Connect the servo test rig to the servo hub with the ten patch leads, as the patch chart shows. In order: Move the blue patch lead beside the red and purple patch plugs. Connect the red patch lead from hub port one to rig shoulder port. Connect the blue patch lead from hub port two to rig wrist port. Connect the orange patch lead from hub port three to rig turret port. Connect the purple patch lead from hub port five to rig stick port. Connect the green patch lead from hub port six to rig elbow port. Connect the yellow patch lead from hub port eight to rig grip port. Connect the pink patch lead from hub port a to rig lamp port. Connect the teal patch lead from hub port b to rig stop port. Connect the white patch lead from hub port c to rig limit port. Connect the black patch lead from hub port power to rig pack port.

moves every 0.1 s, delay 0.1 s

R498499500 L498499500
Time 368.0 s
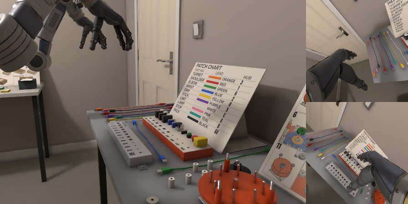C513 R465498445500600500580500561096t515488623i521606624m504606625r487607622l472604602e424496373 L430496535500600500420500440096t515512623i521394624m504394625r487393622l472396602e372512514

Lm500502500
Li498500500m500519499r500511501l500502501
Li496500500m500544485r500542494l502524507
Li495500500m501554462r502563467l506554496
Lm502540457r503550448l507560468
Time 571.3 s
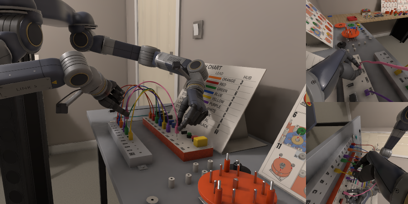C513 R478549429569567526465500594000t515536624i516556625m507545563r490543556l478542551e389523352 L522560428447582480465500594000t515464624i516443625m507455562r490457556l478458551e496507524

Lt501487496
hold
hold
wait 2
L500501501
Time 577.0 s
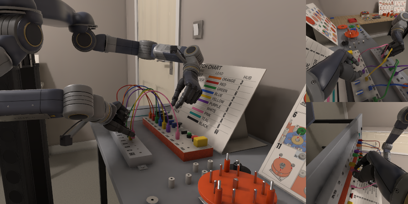C513 R483562420571563532465492593000t515535624i516556625m507545563r490543556l478542551e385532359 L521547449446582480465500594009t515470624i516436626m506456574r490460566l478461560e493500545

R499503500
hold
hold
R501502499t503515495i503484493
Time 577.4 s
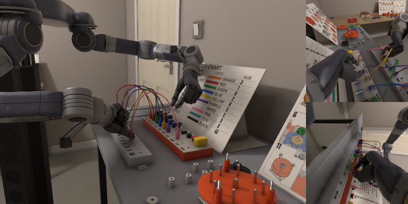C513 R482563420571563532465492593000t514535624i516556625m507545563r490543556l478542551e385533360 L521547449446582480465500594009t515470624i516436626m506456574r490460566l478461560e493500545

R501504499t504521492i504478490
R501506498t504521491i504478489
R501507498t504523491i504476489
hold
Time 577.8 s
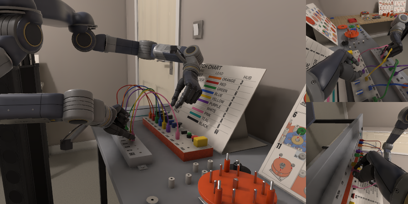C513 R483564419571562533465491593000t515536624i517556625m507545563r490543556l478542551e385533360 L521547449446582480465500594009t515470624i516436626m506456574r490460566l478461560e493500545

Ri503476489
hold
hold
R501504498
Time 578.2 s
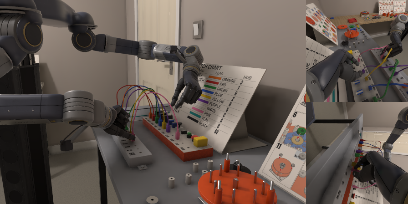C513 R483564419571562533465491593000t514537624i517556625m507545563r490543556l478542551e385534360 L521547449446582480465500594009t515470624i516436626m506456574r490460566l478461560e493501545

R501505498
R501507498t506521491
R502509497
R502511497e502500500
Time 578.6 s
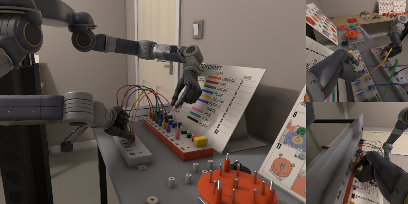C513 R483565419571562533465491593000t514537623i517556625m507545563r490543556l478542551e385534361 L521547449446582480465500594009t515470624i516436626m506456574r490460566l478461560e493501545

R502512497e502500500
hold
R502508497t504521492
hold
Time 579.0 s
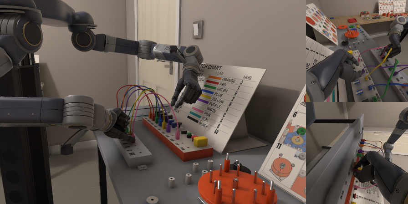C513 R483567419571562533464491593000t513538623i516557626m507545563r490543556l478542551e385534361 L521547449446582480465500594009t515470624i516436626m506456574r490460566l478461560e493500545

hold
R500503500t504515495i503480492
R498500502t502505499i501493498
R497499503t500499500i500501500
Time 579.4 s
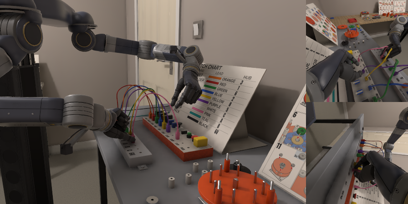C513 R483567419571562533465491593000t512538623i516557626m507545563r490543556l478542551e385534361 L521547449446582480465500594009t515470624i516436626m506456574r490460566l478461560e493500545

R495498502t500499499i500503500
R493497502500500500500t501498499i500504500
R492496502t501499499
hold
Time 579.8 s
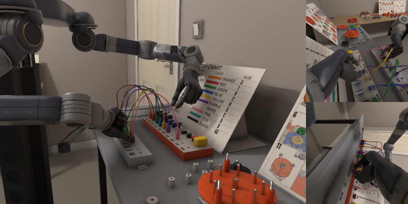C513 R481566419571563532465491593003t512534623i517559625m507545563r490543556l478542551e383533361 L521547449446582480465500594009t515470624i516436626m506456574r490460566l478461560e493500545

Ri499504500
Rt500501500
Ri499504500
R499499500i499504501 L499499502
R498497500499500501500 L497499506500500498500
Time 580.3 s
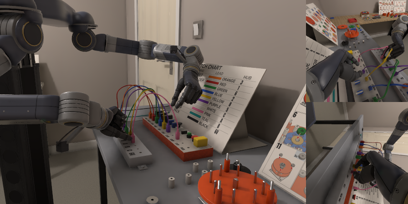C513 R480565420571563532465491593003t512535623i516561625m507545563r490543556l478542551e382533361 L521547449446582480465500594009t515470624i516436626m506456574r490460566l478461560e493500545

R496494500498500503500 L496499512501500496500
R494489501497500506500i500502501 L493499521503500493500
R491484501495500508500t501499501i500499500m500501503r500498504l500499504 L490498530504500490500e488489530
R488480504493499510500t502498501m500499504l500499503e515472477 L488498538504500488500e483484537
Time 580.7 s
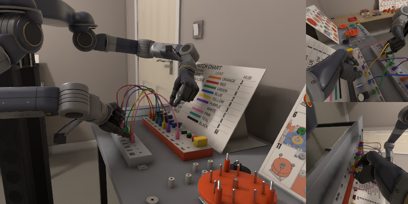C513 R478562419566568530466493594005t512535623i515565626m507545563r490543556l478542551e383530359 L519546456453587483465500594009t515470624i516436626m506456574r490460566l478461560e491499551

R486479508491499512500t502498501i500498499m500499508r500498507l501498506 L487499543505500486500e478484539
R485480517490499514500t502498501i500498499m499500505r500499504l500500503 L487499544506500485500e474483539
R485482528491500514500m499501504r500500504l500500503 L486499544505500486500e471483537
R484485539492500515500m500500502r500500502l500500502 L486499544505500486500
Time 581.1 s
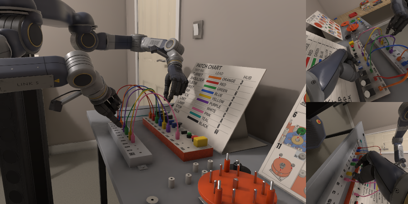C513 R472554424551584520465499594006t514532624i516562625m506544570r490541563l478540557e392516348 L515546475473596490465500594009t515470624i516436626m506456574r490460566l478461560e482491568

R484488546493500515500m500500502r500500502 L487499544506500486500
R484490549495500515500m500500502r500500502 L486500544506500486500e461487530
R484489551495501516500m500500502l501500501 L486499544506501485500e457488528
R484489551495501516500e584480528 L486499543506501486500e455491526
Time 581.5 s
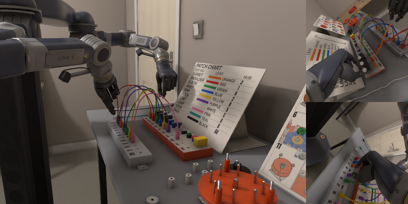C513 R464549444530595511465500593006t515532624i516562625m506544573r490541565l478540559e422505345 L510546495495600498465500594009t515470624i516436626m506456574r490460566l478461560e465485583

R484489551495500516500l500499501e578482539 L486500543505500486500e451494522
R484490551495500516500r500499500e569486548 L486500543505500486500e447497519
R484491551495500515500 L488500542506500486500e446500515
R486492550495500515500 L494503538506500486500e454505509
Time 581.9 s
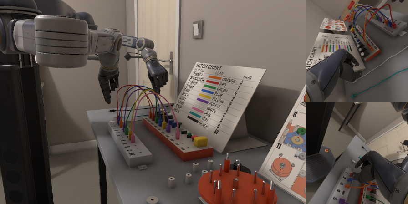C513 R457545466506600502465500594006t515532624i516562625m506544574r490540566l478539560e457496362 L505546514517598506465500594009t515470624i516436626m506456574r490460566l478461560e442482593

R490496548495500515500 L503507533506500485500e464509505
R499504545495500516500 L516511526506500485500e481511503
R509512542495500516500 L525514519505500486500e497513501
R519519539495500515500 L532517515505500486500
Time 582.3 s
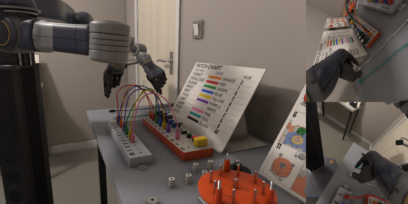C513 R454545487482598493465500593006t515532624i516562625m506544574r490540566l478539560e475496387 L510550528539591514465500594009t515470624i516436626m506456574r490460566l478461560e426486596

R525524537494501515500 L535518514506500485500
R527526535495501514500 L534517513506500486500
R527526534495500513500e500519553 L533516512505500486500
R525524531496500512500e497513554 L530515510505500487500
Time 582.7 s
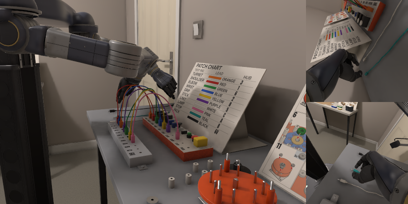C513 R464555504460590485465500594006t515532624i516562625m506544574r490540566l478539560e480506410 L526558535557579521465500594009t515470624i516436626m506456574r490460566l478461560e430495596

R522522527496501511500e493510552 L526514510505500489500
R516517520497501508500e492507544 L520510507503500491500
R511510513498500505500 L513506504502500494500
R505505505499500502500 L506502502501500496500
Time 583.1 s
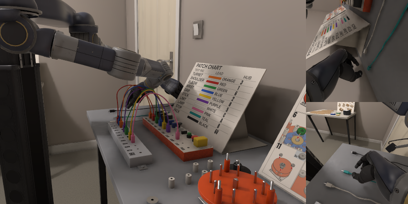C513 R472564515446582479464500593006t515532624i516562625m506544574r490540566l478539560e477511432 L538563540568569525465500594009t515470624i516436626m506456574r490460566l478461560e433506594

R501501501
hold
hold
L499500499
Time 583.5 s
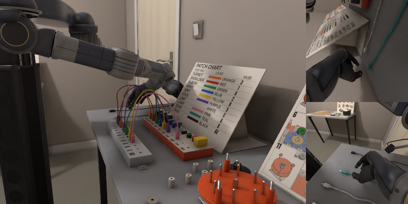C513 R473565516445581479464500593006t515532624i516562625m506544574r490540566l478539560e476511437 L539563540570567526465500594009t515470624i516436626m506456574r490460566l478461560e433508593

R499500499
hold
hold
R499499498
R499499497 L499498498
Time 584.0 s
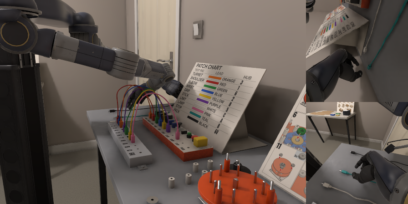C513 R473565516445581479465500593006t515532624i516562625m506544574r490540566l478539560e476511437 L539564540570567526465500594009t515470624i516436626m506456574r490460566l478461560e433508593

hold
R498500499 L499499498
hold
hold
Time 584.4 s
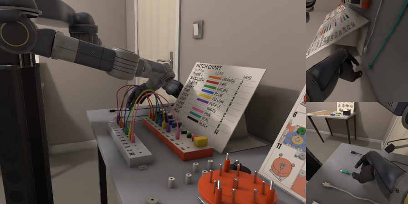C513 R473565515445581479465500594006t515532624i516562625m506544574r490540566l478539560e476511436 L539563540570567526465500594009t515470624i516436626m506456574r490460566l478461560e433508593

R495503497500500501500 L500503500501500498500
R489506495500500502500 L501508500502500497500
R484510493499500502500 L501513500502500495500
R481513492499500503500 L501517500502500493500
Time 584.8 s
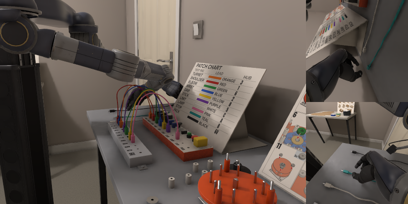C513 R471566514444580479464500593006t515532624i516562625m506544574r490540566l478539560e476513435 L539565540571565526465500594009t515470624i516436626m506456574r490460566l478461560e432512592

R482515493499500503500 L501518500502500494500
R487514494t500504500i500497500 L501516500502501496500t500496500i500505500
R492511496t500505500i500496500 L501512500
R495508498i500496500 L500508499500500499500t500496500i500506500
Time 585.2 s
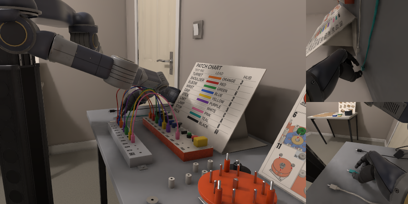C513 R464572511441578478464500593005t515533624i516561625m506544574r490540566l478539560e475518431 L541573540577558528466500594007t515469624i516437626m506456574r490460566l478461560e429522589

R497504498t500504500i500496500 Lt500496500i501506500
Rt500502499i500498499 L499500500t500496500i501506500
R499500499t501508497i501493497m500499499r500501499l501501498 Lt500498499i500504498
Rt501513495i502488495m500500497r500500497 Lt501493497i501509496m500500498r500500498l501500498
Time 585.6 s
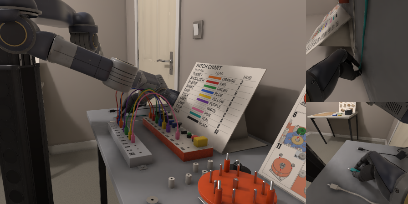C513 R463575511441578478465500594001t515536625i516559626m506544574r490540566l478539560e474519430 L541575540577557528466500594001t515466625i516443627m506456574r490460566l478461560e429523588

Rt501514495i502487495l501501497 Lt501487495i502513494m500500497r500500497
Rm500500497r500500497 L499499499t501486495i502513495m500500497r500500497l501500497
Rm500500497r500500497l500500498 Lm500500497r500500497
Rm500500497r500500497l500500498 Lt502487496m500500497r500500497l500500498
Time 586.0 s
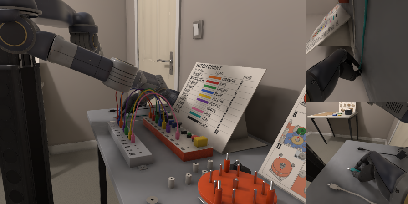C513 R463575511441578478464500593000t515537624i516558625m506544571r490540563l479540557e474519430 L541575540577557528466500594000t515465624i516444625m506456572r490460563l479460557e429523588

Rt502512496m500500497r500500497l500500498 Lm500500497r500500497l500500498
Lm500500497r500500497l500500498
R499497499m500500497r500501497l500501498e502495502 L499497499
R499493499 L498493499m500500497r500499497l500499498
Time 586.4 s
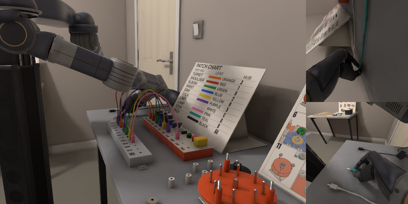C513 R463575511441578478464500593000t515537624i516558625m507544567r490540559l479540554e474519430 L541575540577557528466500594000t515465624i516444625m507456568r490460560l479460555e429523588

R500488499501500498500 L497487498500500502500
R499481499501500496500m500500497r499501499l500501498 L495481497499500504500m500500497l500499498
R497474496502500493500 L492473493497500507500
R495468492504500490500 L488467489496500510500m500499498r500499499l500499499
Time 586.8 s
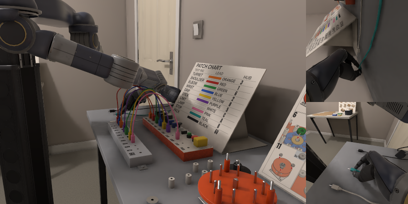C513 R463570511444580478464500593000t515537624i516558625m507544565r490541557l478541552e476516428 L540570540575560527466500594000t515465624i516444625m507456565r490459557l478459552e430519590

R492465486505500487500m500501499r500501499e509477468 L483463483495500513500
R489464482506500485500e508473465 L480462478495500516500
R487465479506500485500e505472465 L478463475494500517500r499499499
R486465477506500484500 L477464473494500517500
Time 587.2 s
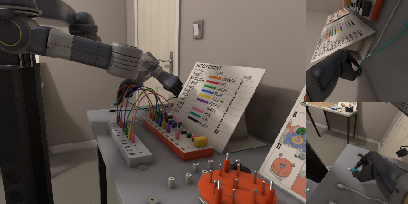C513 R461555506460590485465500594000t515537624i516558625m507545562r490542556l478542551e480506415 L533555533562575523466500594000t515465624i516444625m507455563r490458557l478458551e435500594

R485466477506500484500 L477464473494500517500
R485466477507500484500 L477465473494499517500
R485466477507500484500e494470469 L478465473493499517500
R486468476506499484500 L479467472493500517500
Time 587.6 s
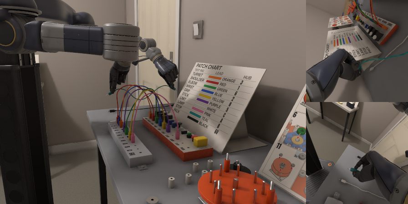C513 R456541496484599494465500594000t515537624i516558625m507545562r490542556l478542551e479494399 L522540521540590515465500594000t515465624i516444625m507455563r490458556l478458551e441485594

R490474474505499485500 L484472469494500516500
R494480472505500487500 L491479464495500515500e533486486
R500488468504500489500 L499487459495500513500e539488481
R506495465503500491500 L505494454496500511500e543492477
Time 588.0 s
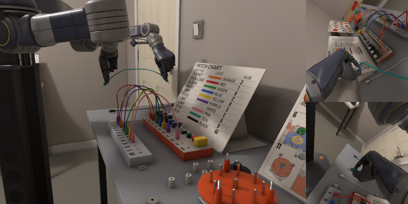C513 R453529486507600503465500594000t515537624i516558625m507545562r490542556l478542551e474483385 L514529507517598507465500594000t515465624i516444625m507455563r490458556l478458551e451478590

R509499464503500492500 L509499451496500510500e548508472
R510502463503500492500 L511502450496500509500e547516469
R511503462502500492500 L511503450496500509500e543512465
R511503462502500492500 L511503449497500509500e539505461
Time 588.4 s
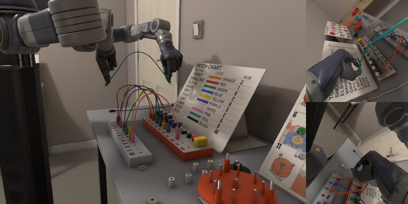C513 R458528470521597508465500594000t515537624i516558625m507545562r490542556l478542551e461487366 L518528486501600500465500594000t515465624i516444625m507455563r490458556l478458551e471479578

R511503463503500492500e453520466 L511502449497500509500e535507459
R511504463503500492500 L511502450496499508500e531507457
R511504463502500492500 L511503450496499508500e527510456
R511503463502500492500 L512503450496500508500e524511453
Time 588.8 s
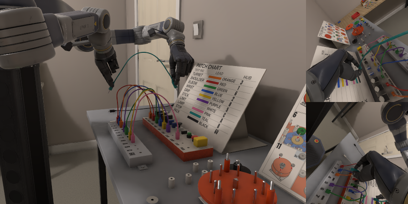C513 R464529453533593513465500594000t515537624i516558625m507545562r490542556l478542551e441496351 L522529463486599495465499594000t515465624i516444625m507455563r490457556l478458551e487482560

R511503463503499492500 L512503450496500509500t503486496e520511451
R512504463503499492500 L511504452496500509500e516512450
R511505466502500492500 L509507455496500509500
R510507470502500492500 L507512460496500509500
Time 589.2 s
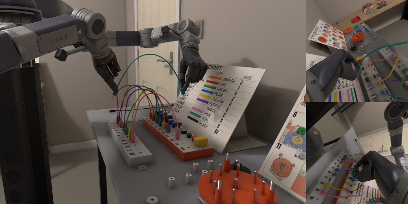C513 R469531437544588518465499594000t515537624i516558625m507545562r490542556l478542551e417508345 L527531440472595490465499594000t516465624i516444625m507455563r490457556l478458551e496487538

R510511476502500492500 L503520468496499509500
R509514482502500492500 L498527475496499510500
R508517488502500492500 L495533482495500510500e498524476
R508519492503500492500 L494535487495500509500
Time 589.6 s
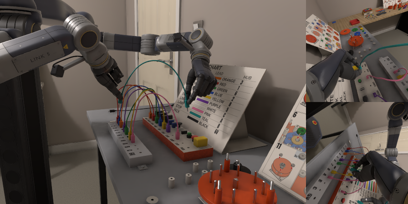C513 R475535425555581521465500594000t515537624i516558625m507545562r490542556l478542551e402519348 L528539425457589485465499594000t516465624i516444625m507455563r490457556l478458551e498496520

R508520494503500492500e480521514 L495533491497499507500
R507519494502500492500e482518514 L495529494498499505500
R506517494502500492500e484517514 L496523497498500503500
R505514495502500494500 L497518499499500501500
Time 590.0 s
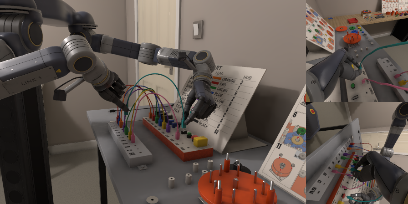C513 R479544422565572525465500593000t515537624i516558625m507545562r490542556l478542551e393529355 L526554419447583481465499594000t516465624i516444625m507455563r490457556l478458551e496506513

R503510497501500496500 L498511500
R502506499 L499505501
R500502500500500499500
L499500501
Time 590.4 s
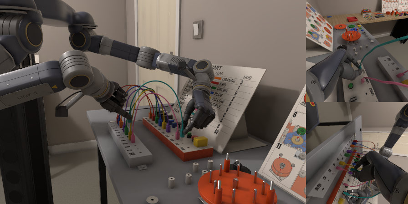C513 R481549420569567526465500593000t515537624i516558625m507545562r490542556l478542551e389533359 L525560419446582480465500594000t516465624i516444625m507455563r490457556l478458551e495509512

R499499501
hold
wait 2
R500499502 L499499503
R500499503
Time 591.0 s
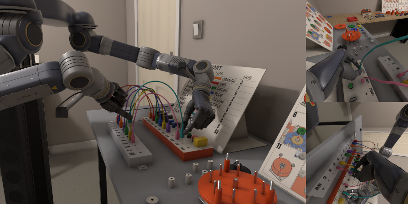C513 R481549420570567526464500593000t515537624i516558625m507545562r490542556l478542551e388533359 L525560419446582480465500594000t516465624i516444625m507455563r490457556l478458551e495509512

L499499503
hold
L499499501
hold
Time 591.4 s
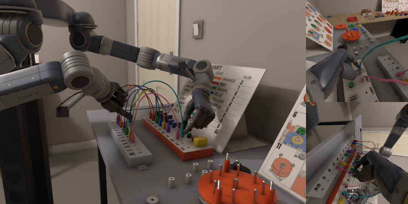C513 R481549420570567526464500593000t515537624i516558625m507545562r490542556l478542551e389533359 L525560419446582480465500594000t516465624i516444625m507455563r490457556l478458551e495509513

hold
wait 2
L500501500
L500502500
L500503500
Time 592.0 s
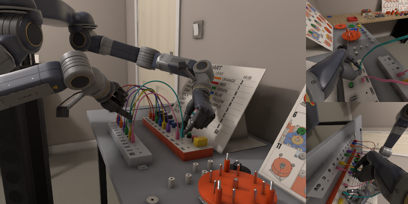C513 R481549420570567526464500593000t515537624i516558625m507545562r490542556l478542551e389534359 L526560419446582480465500594000t516465624i516444625m507455563r490457556l478458551e495509512

L500503501
L499504501
L499505501
hold
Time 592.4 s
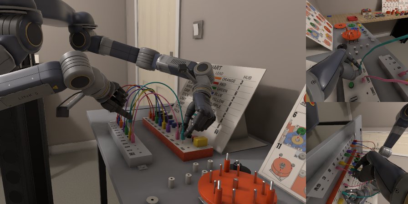C513 R481549420570567526464500593000t515537624i516558625m507545562r490542556l478542551e389534359 L526562419446582480465500594000t516465624i516444625m507455563r490457556l478458551e494510511

L498502501
hold
Lt500487495
hold
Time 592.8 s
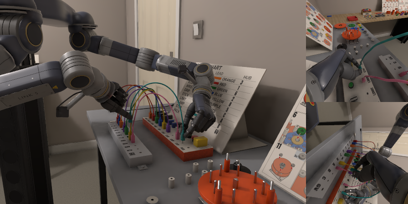C513 R481549420570567526464500593000t515537624i516558625m507545562r490542556l478542551e389534359 L526562419446582480465500594000t517465624i516444625m507455563r490457556l478458551e494511510

hold
L498502502t502480492i504520492
L498504503t502474489i505525488
L498506503
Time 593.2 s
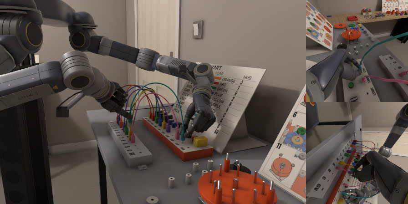C513 R481549420570567526464500593000t515537624i516558625m507545562r490542556l478542551e389534359 L526562419446582480465500594000t516464624i516444625m507455563r490457556l478458551e494511511

L498508503i505526487
L498508502t503474488
L498509502
L497512503
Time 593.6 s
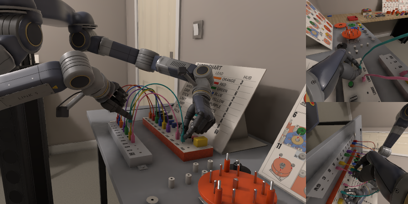C513 R481549420570567526464500593000t515537624i516558625m507545562r490542556l478542551e389533359 L526564419446582479465501594000t516464623i517444625m507455563r490457556l478458551e494512511

L497514503
L497514503
hold
hold
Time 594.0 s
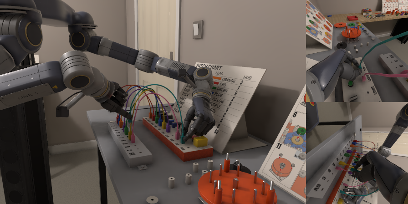C513 R481549421570567526464500593000t515537624i516558625m507545562r490542556l478542551e389533359 L526565419446582479465501594000t517463623i517444625m507455563r490457556l478458551e494513510

R500500500 L498508502t501487496i502514495
R501500499 L498506501t499500500i500501500
R501501497500500499500 L498503500t500501500i500499500
R502502496 L498500499t499502500i499497500
R502503496501500499500 L498497499t500503499i500496499
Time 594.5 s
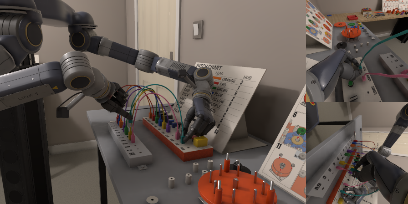C513 R481549420570566526464500593000t515537624i516558625m507545562r490542556l478542551e389534359 L526566419446582480465500594002t517466624i517443626m507455563r490458556l478458551e494513510

R501503496 L499496500t500503500
R501502495500500499500 L501494501
R502502495500500498500 L503491503t500501500
R502503496 L506484504t499500500i499498500m500501504r500502502l500501501
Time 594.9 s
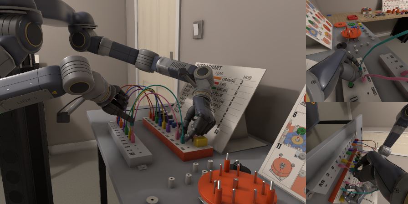C513 R483550417571565527465500593000t515537624i516558625m507545562r490542556l478542551e388535360 L526565419446582480465500594007t517469624i517439625m507455563r490458556l478458551e494512509

R501503497 L509477506m500502507r500502506l500500503
R502503496500500499500 L507472509t499500501i499498501m500502505l500501503e505484504
R502504496 L505471513t499501501m500502504l501503504e506483511
R501506497500501499500 L499476520i499500500m500501503r500500502l501502504
